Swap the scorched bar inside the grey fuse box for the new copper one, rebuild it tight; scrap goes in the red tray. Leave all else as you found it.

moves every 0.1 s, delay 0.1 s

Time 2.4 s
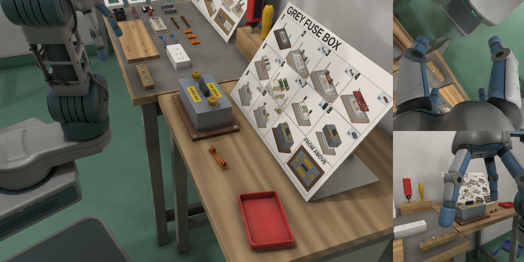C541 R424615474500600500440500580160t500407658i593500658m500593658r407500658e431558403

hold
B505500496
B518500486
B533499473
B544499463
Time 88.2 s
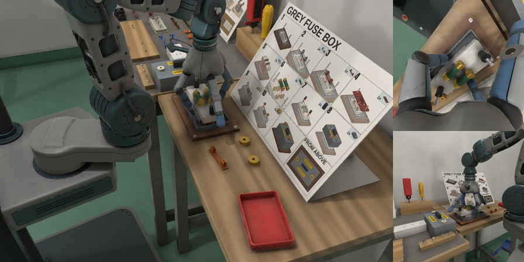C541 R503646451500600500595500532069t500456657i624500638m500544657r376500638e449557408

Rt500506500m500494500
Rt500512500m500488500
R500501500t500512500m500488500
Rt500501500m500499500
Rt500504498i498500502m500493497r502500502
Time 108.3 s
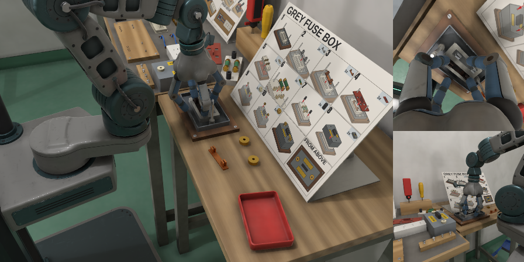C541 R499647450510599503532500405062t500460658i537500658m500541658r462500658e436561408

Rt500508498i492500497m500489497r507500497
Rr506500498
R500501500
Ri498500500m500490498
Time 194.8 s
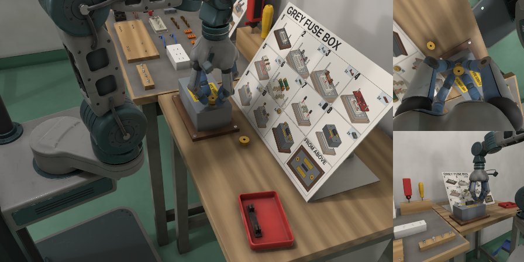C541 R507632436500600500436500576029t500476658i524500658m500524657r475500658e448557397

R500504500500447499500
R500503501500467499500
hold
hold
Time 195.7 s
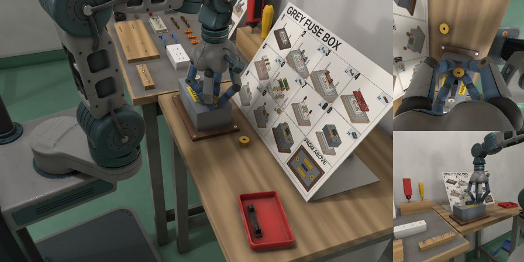C541 R508633436500600500404500528026t500478657i523500657m500523657r477500658e449556395

R500500500500538500500t500507497i488500495m500489495r512500495
R500500500500551500500t500510494i482500490m500482490r518500490
R500500500500556500500i484500491m500484491r516500491
R500500500500557500500t500508496i485500492m500485492
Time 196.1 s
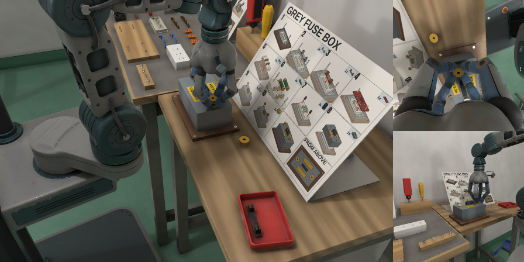C541 R507633436501600500438500578019t500481656i519500656m500520656r481500656e448557397

R500499500500557500500e499500503
R500499500500557500500
R500499500500557500500
R500499500500558500500
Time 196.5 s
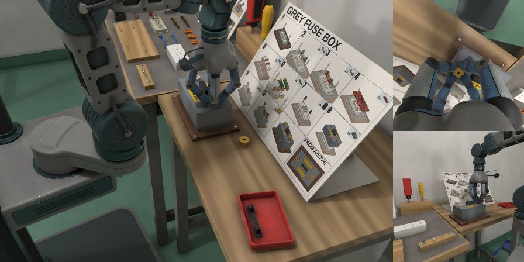C541 R507633436501600500516500599019t500481656i519500656m500519656r481500656e447557399

R500499500501557500500
R500499500501557500500
R501499500500557500500
R501499500500557501500
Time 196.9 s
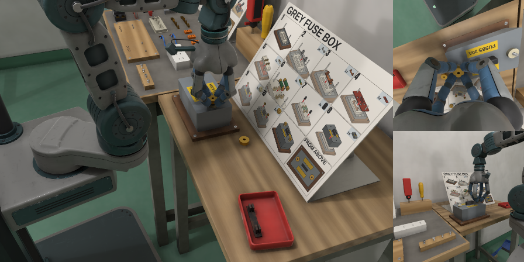C541 R508633436500600500584500555019t500481656i519500656m500519656r481500656e444557402

R500499500500557500500
R500499500500557500500
R500499500500557500500e495502510
R500499500500557500500
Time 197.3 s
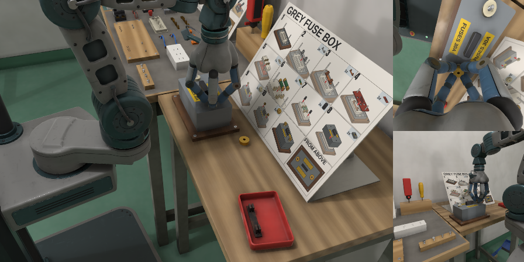C541 R508633436500600500599500485019t500481656i519500656m500519656r481500656e442558406

R500499500500557500500
R500499499500557500500
R500499499500557500500
R500499499500557500500
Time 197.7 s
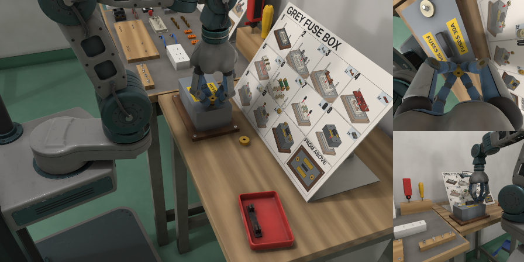C541 R508633436500600500555500417019t500481656i519500656m500519656r481500656e440559412

R500499500500557500500e496500514
R500499500500558500500
R500499500499557500500
R500499500499553500500
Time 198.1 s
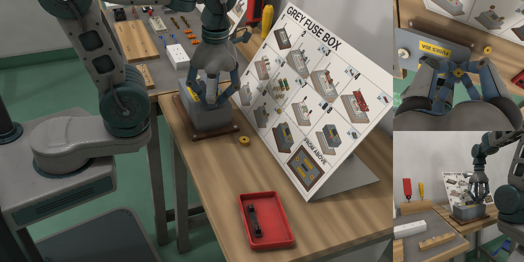C541 R508633436500600501465501406019t500481656i519500656m500519656r481500656e438559420

R500499500500534500500
R500499500500513500500
Rt500506498i487500494m500489495r512500494
Rt500504498i490500495m500492496r510500495
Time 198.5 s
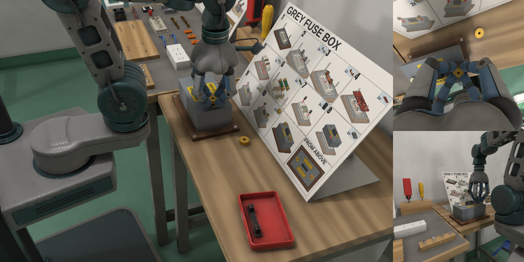C541 R508633436500600500431500428019t500481656i519500656m500519656r481500656e437559423

hold
Rm500491496
Rt500504498i492500496m500493497r508500496
R500496500500496500500t500501500i497500499m500498499r503500499
R499494500500489500500t500499500i501500500m500501500r499500500
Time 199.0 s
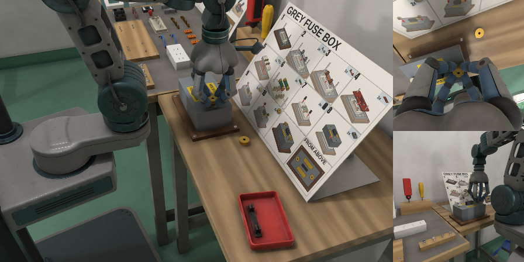C541 R508633436500600500432500427020t500481656i519500656m500520656r480500656e437559423

R499493500500471500500t500498500i502500500m500502500r498500500
R500493500500453500500e502501482
R501497499500443500500m500501500e504500479
R500499499500441500500t500499500i501500500m500501500r499500500
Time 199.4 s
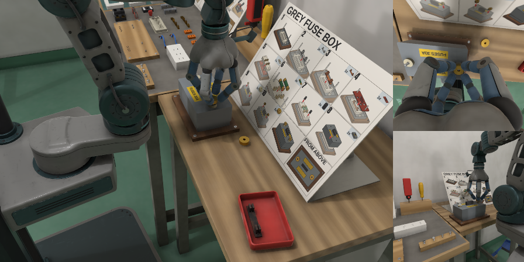C541 R508631436500600500475500403024t500479656i521500656m500522656r479500656e438559419

R499500500500441500500t500498501i502500501m500502501r498500501
R500500500500442500500t500498501i503500501r498500501
R500500500500442501500t500498501m500502501r498500501
R500500500500441501500
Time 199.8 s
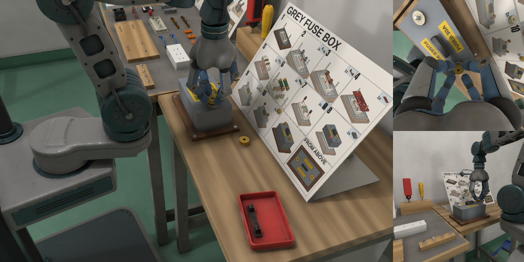C541 R508631436500600500565500424028t500477657i523500657m500523657r477500657e440559411

R500500500501441500500
R500500500501441500500m500501500r499500500e507498483
R500500500500442500500t500499500
R501500500500442500500
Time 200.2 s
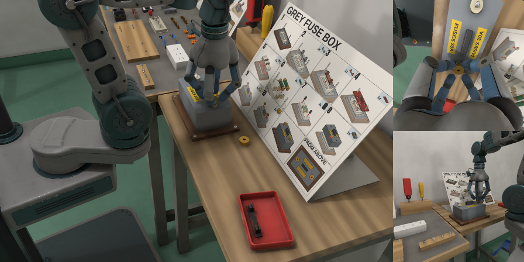C541 R508631436500600500600500500029t500476657i524500657m500524657r476500657e443558404

R500500500500442500500
R500500500500441500500
R500500500500441500500
R500500500500442500500
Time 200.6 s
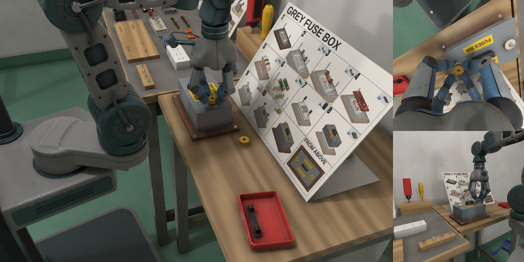C541 R508631436500600500573500568030t500475657i524500657m500525657r476500657e445557401

R500500500500442500500
R500500500500441500500
R500500500500441500500
R500500500500442500500
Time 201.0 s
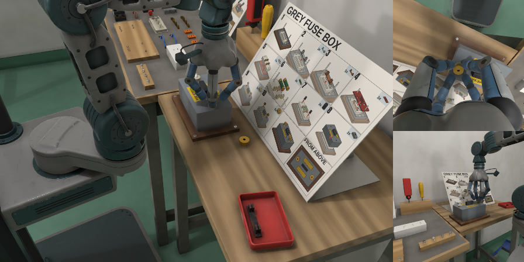C541 R507631436500600500496500600030t500475657i524500657m500525657r476500657e447557398

R500501500500442500500
R500503500500441500500
R500505500500441500500
R500505500500445499500
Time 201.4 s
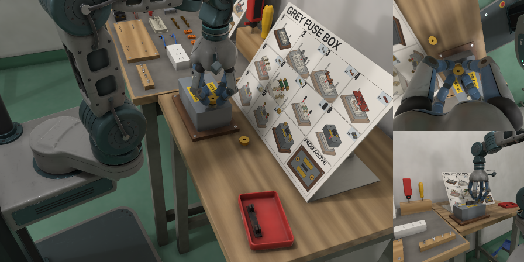C541 R507632436500600500416500554030t500475657i524500657m500525657r476500657e449556396

R500503500500465499500
R500501500500487500500
hold
hold
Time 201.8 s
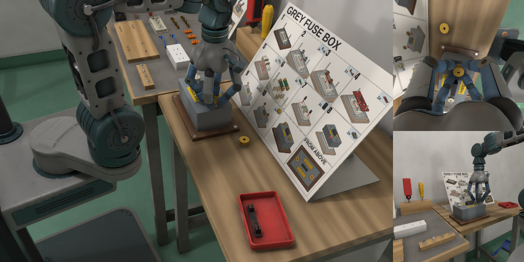C541 R508633436500600500403500526030t500475657i524500657m500525657r476500657e449556395

hold
Rt500504500i496500500m500495500r505500500
R500501500500503500500
R500501500500512500500i496500500
R500500500500524500500t500501500i497500499m500497499r503500499
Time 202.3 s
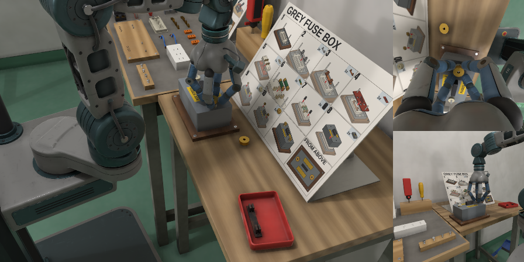C541 R508633436500600500404500527025t500478657i522500657m500522657r478500657e449556395

R500500500500538500500t500504497i491500495m500491495r509500495
R500501500500550500500t500509496i484500492m500484492r516500492
R500500500500556500500t500510495i483500491m500483491r517500491
R500499500500557500500e498501502
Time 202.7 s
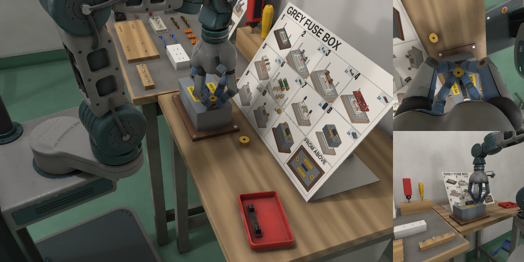C541 R507633436500600500438500578020t500480656i520500657m500520657r481500657e448557397

R500500500500557500500
R500499499500557500500m500485492
R500499500500558500500t500508496
R500499500500557500500
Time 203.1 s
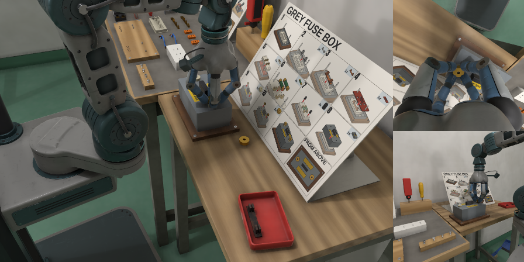C541 R507633436500600500505500600020t500481656i519500656m500519656r481500657e447557398

R500499500500557500500
R500499500500557500500
R500499500500557500500
R500500500500557500500
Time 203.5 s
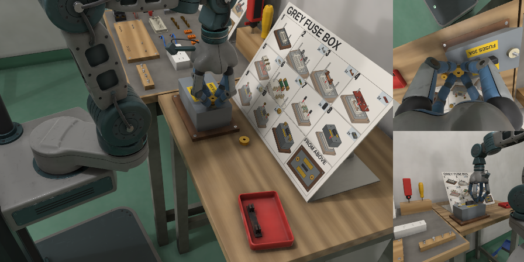C541 R508633436500600500578500563020t500481656i519500656m500519656r481500657e445557401

R500499500500557500500e496501508
R500499500501557500500
R500499500501557500500
R500499500500557500500
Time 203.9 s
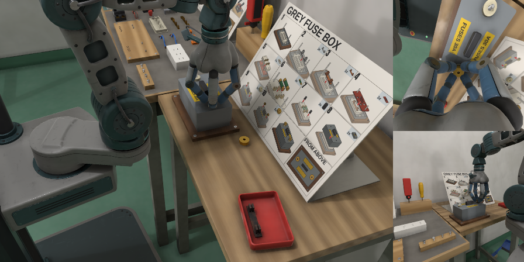C541 R508633436500600500597500475020t500481656i519500656m500519656r481500656e442558407

R500499500500557500500
R500499500500557500500
R500499500500557500500e495501513
R500499500500557500500
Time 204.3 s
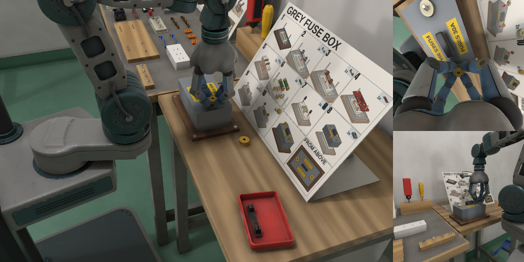C541 R508634436500600500546500411020t500481656i519500656m500519656r481500656e440559413

R500499500500557500500
R500499500500557500500
R500499500500557500500
R500499500500554500500e496500514
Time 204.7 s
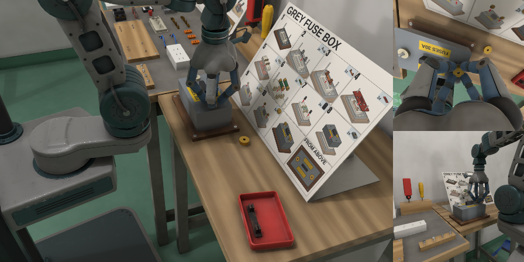C541 R508634436500600501466501406020t500481656i519500656m500519656r481500656e438559420

R500499500499534500500
R500499500499513500500
hold
hold
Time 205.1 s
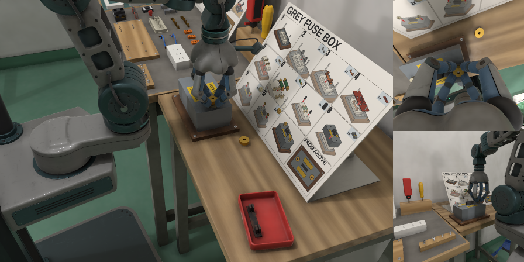C541 R508634436500600500431500428020t500481656i519500656m500519656r481500656e437559422

hold
hold
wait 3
R500496500500496500500t500504498i492500496m500492496r508500496
R500493500500489500500t500501500i501500500m500501500r501500500
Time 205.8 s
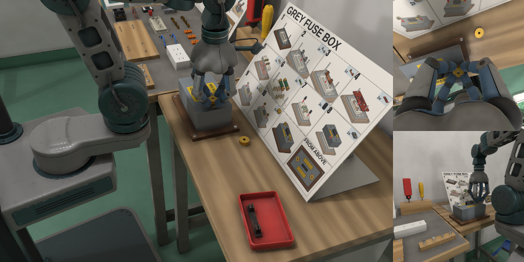C541 R508633436500600500432500426020t500480656i519500656m500519656r481500657e437559422

R500491500500470500500t500498500i502500500m500502500r498500500
R500492499501451500500
R500497499501441500500i502500500m500502500r497500500
R500499499500439500500t500498501i503500501m500503501r497500501e505499480
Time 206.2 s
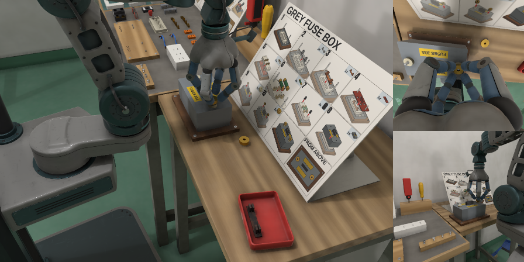C541 R508631435500600500487500401023t500479656i521500656m500521656r479500657e438559417

R499500500500439500500t500498501m500503501r497500501
R500500500500440500500t500497502
R500500500500440500500t500498501i502500500r498500500
R500500500500439500500
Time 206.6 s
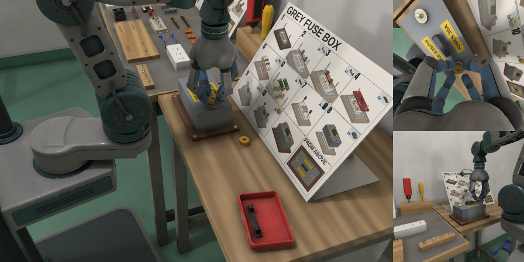C541 R508631436500600500569500427028t500476657i523500657m500524657r476500657e440558410

R500500500500439500500i501500500m500501500r499500500
R500500500500440500500
R500500500500440500500e508498485
R500500499500439500500
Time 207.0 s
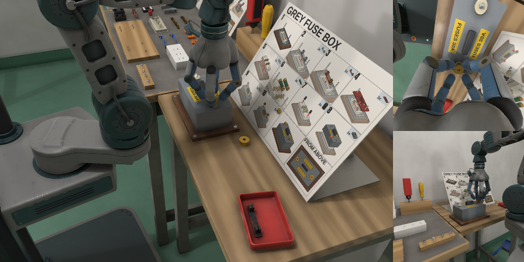C541 R508631436500600500600500496029t500476657i524500657m500524657r476500657e442558405

R500500499500439500500
R500500501500439500500
R500500501500440500500
R501500500500440500500
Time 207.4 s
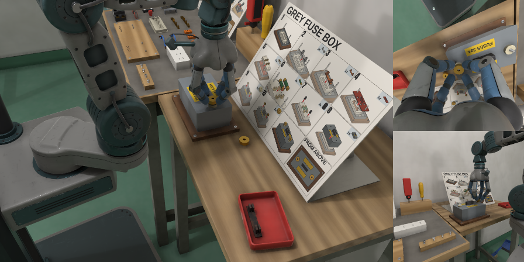C541 R507631436500600500566500575030t500476657i525500657m500524657r476500657e445557400

R500500500500439500500
R500500500499439500500
R500500500500439500500
R500500500500440500500
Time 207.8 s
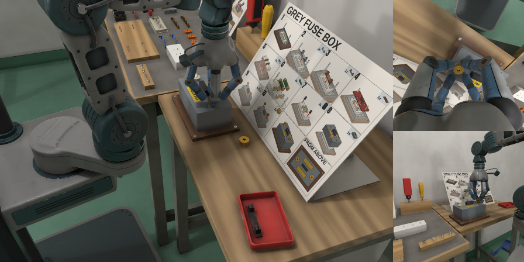C541 R507631436500600500472500596030t500476657i525500657m500524657r476500657e447557397

R500500500500440500500
R500500500500439500500
R500501500500439500500
R500503500500439499500
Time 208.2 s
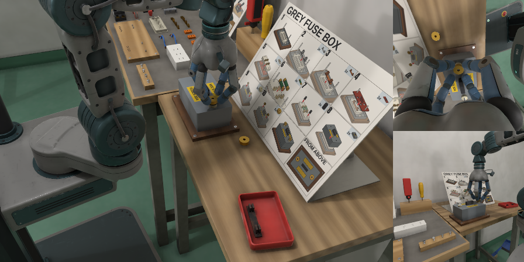C541 R507631436500600500413500549030t500476657i525500657m500524657r476500657e449556396

R500505500500440499500
R500506499500444500500
R500504500500464500500
R500501500500486500500
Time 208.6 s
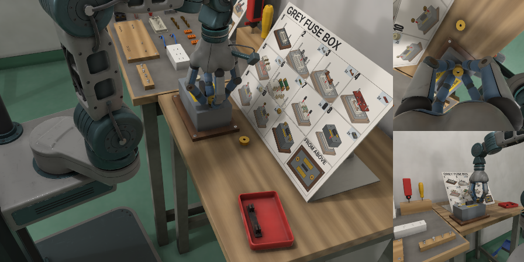C541 R508633435500600500406500467030t500476657i525500657m500524657r476500657e450556394

hold
hold
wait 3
R500501500
hold
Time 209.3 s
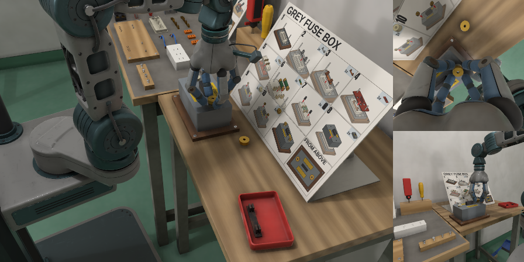C541 R508633435500600500406500465030t500476657i525500657m500524657r476500657e450556394

hold
hold
Rt500505500i496500500m500496500r505500500
R499501501500502500500
R499501501500512500500t500504500i496500500m500496500
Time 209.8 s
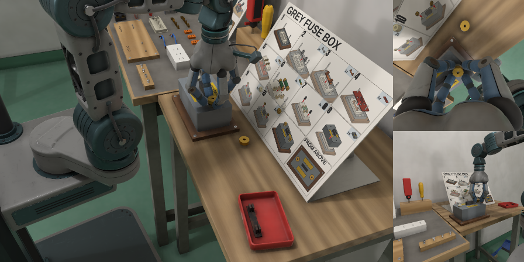C541 R507633435500600500406500466024t500479658i522500657m500522657r478500657e450556394

R500500500500524500500t500502498i496500498m500496498r504500498
R500500500500539500500t500506497i492500496m500492496r508500496
R500500499500552500500t500509495i487500493m500487493r513500493
R500500500500558500500t500510495i486500493m500486493r515500492
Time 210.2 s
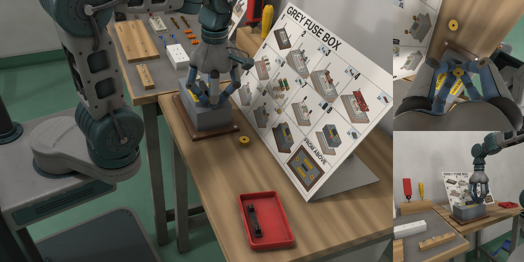C541 R507634436500600500400500508020t500480657i520500656m500519656r480500657e449556395

R500499500500559500500t500510495i486500493m500486493r516500492e499501500
R500499500500559500500m500486493r515500492
R500499500500560500500
R500499500500560500500
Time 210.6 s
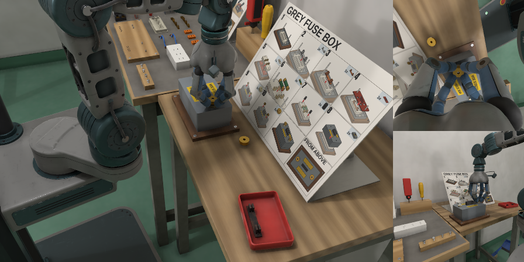C541 R507634436500600500441500581019t500481656i519500656m500519656r481500656e449557395

R500499500500559500500
R500499500500559500500
R500499500500559500500
R500499499500559500500
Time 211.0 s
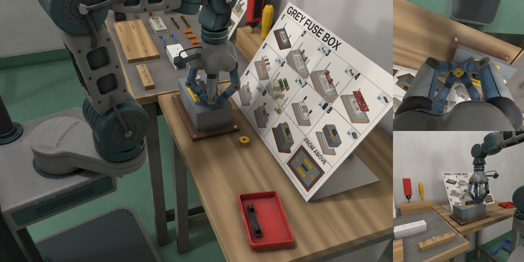C541 R507634436500600500523500597019t500481656i519500656m500519656r481500656e447557398

R500499499500559500500
R500499500500559500500
R500499500500559500500
R500499500500559500500e496501508
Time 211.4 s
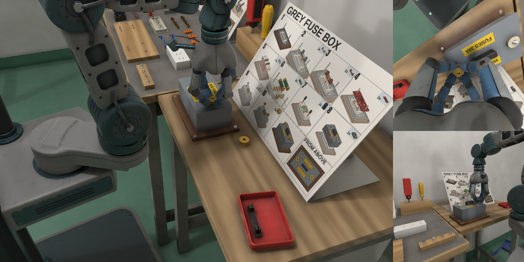C541 R508634436500600500589500546019t500481656i519500656m500519656r481500656e445557401

R500499500500559500500
R500499499501559500500
R500499500500559500500
R500499500500559500500
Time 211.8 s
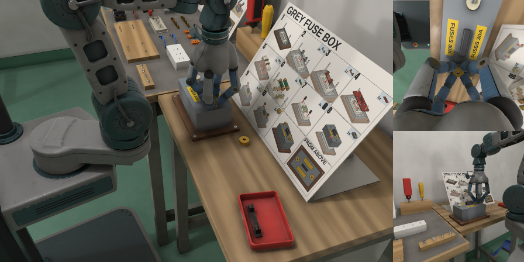C541 R508634436500600500588500453019t500481656i519500656m500519656r481500656e442558407

R500499500500560500500
R500499500500560500500e494501512
R500499500500559500500
R500499500500559500500
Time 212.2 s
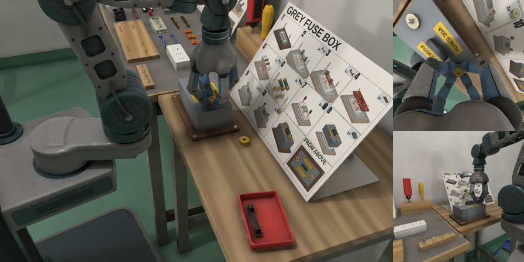C541 R508634436500600501521501402019t500481656i519500656m500519656r481500656e440559413

R500499500500559500500
R500499500499559500500
R500499500499555500500
R500499500500535500500e497500508
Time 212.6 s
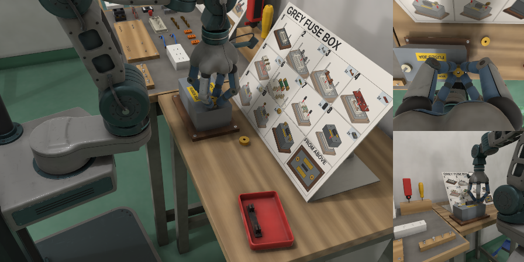C541 R508634436500600500449500414019t500481656i519500656m500519656r481500656e438559419

R500499500500513500500
hold
hold
hold
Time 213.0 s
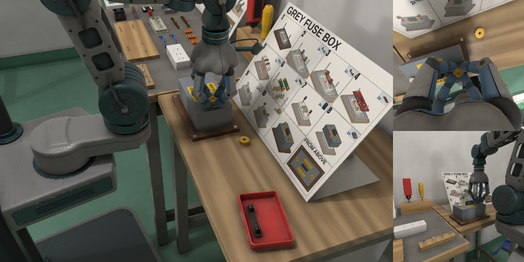C541 R508634436500600500432500427019t500481656i519500656m500519656r481500656e438559421

hold
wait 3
R500495500500496500500t500505498i493500497m500493497r508500497
R499492500500489500500t500501500i501500500m500501500r501500500
R499491500500470499500t500498500i502500500m500502500r498500500
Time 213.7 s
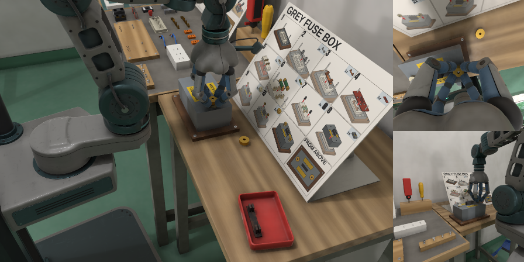C541 R508633436500600500437500422020t500481657i520500656m500520656r480500657e438559420

R500491499500451499500
R501496499500441500500t500497500
R500499500500440501500t500497501i502500501m500502501r497500501e507498481
R499500500500440501500t500497501i503500501m500503501r497500501
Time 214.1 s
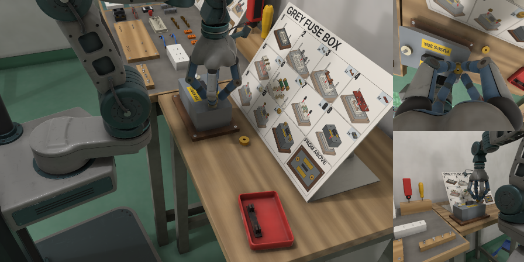C541 R508631436500600500500500400023t500479656i521500656m500521656r479500656e438559416

R500500500500439500500r497500501
R500501500500439500500
R500500500500439500500t500499500
R500500500500440500500i501500500m500501500
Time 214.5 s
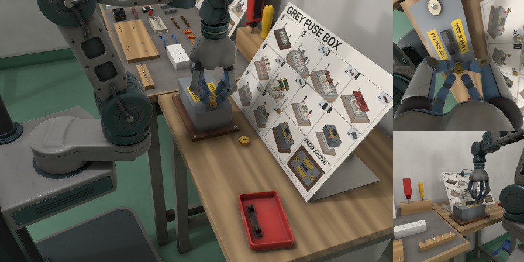C541 R508631436500600500577500436028t500476657i523500657m500523657r476500657e441558409

R500500500500440500500r499500500
R500500500500439501500
R500500500500439501500
R501500500500440500500
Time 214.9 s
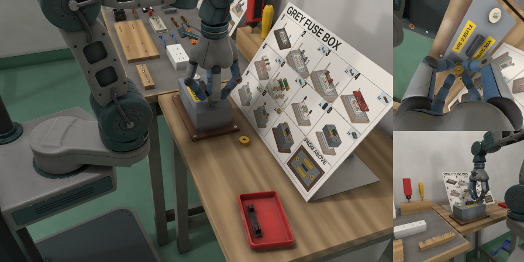C541 R508631436500600500595500531030t500476657i524500657m500524657r476500657e444557402

R500500500500440500500
R500500500500439500500
R500500500500439500500
R500500500500440500500
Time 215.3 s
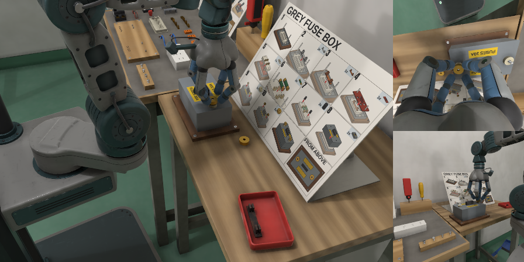C541 R507631436500600500537500593030t500476657i524500657m500524657r475500657e446557399

R500500500500440500500
R500499500500439500500
R500499500500439500500
R500500500500440500500
